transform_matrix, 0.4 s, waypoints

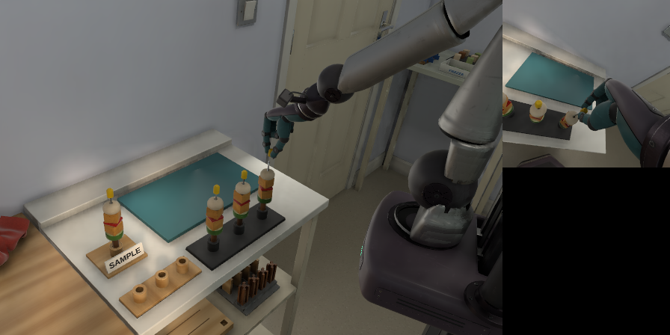R 417 -79 203, 8 12 -99, 86 -52 0, 1, tips 16 35 124, 16 57 125, 7 45 63, -10 43 56, -22 42 51. Camera 158 738 710, 29 -78 -55, -91 -40 9
matrix: 0.512 0.855 0.080 0.417 0.846 -0.518 0.124 -0.079 0.148 0.004 -0.989 0.203; gripper: 0.001; thumb: 0.016 0.035 0.124; index: 0.016 0.057 0.125; middle: 0.007 0.045 0.063; ring: -0.010 0.043 0.056; little: -0.022 0.042 0.051

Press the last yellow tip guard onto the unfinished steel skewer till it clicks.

matrix: 0.513 0.855 0.072 0.418 0.842 -0.518 0.148 -0.076 0.164 -0.015 -0.986 0.203; gripper: 0.000; thumb: 0.018 0.046 0.121; index: 0.018 0.046 0.121; ring: -0.010 0.044 0.055; little: -0.021 0.041 0.052
